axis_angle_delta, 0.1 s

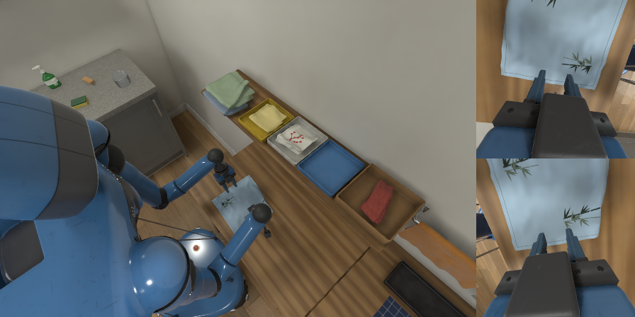R 415 -95 56, 4 31 -95, 100 -5 3, 41. L 426 97 56, 1 -31 -95, -100 5 -3, 40. Base. Camera 205 -392 1138, 28 47 -84, 78 -62 -9

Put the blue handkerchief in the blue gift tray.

right position: 0.8 0.2 -1.8; rotation: 0.18 0.92 -0.34 1.6
left position: 0.8 -0.3 -1.8; rotation: -0.04 0.96 -0.27 1.9
base: 0.0 0.0 0.0
